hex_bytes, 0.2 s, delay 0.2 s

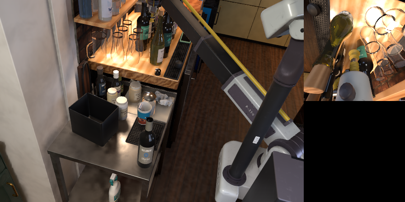R 52 583 1339, 0 100 7, -98 1 -22, 40. Camera 1046, 6 65 76, 100 -9 0

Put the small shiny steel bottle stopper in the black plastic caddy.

8558487E07C079B807000
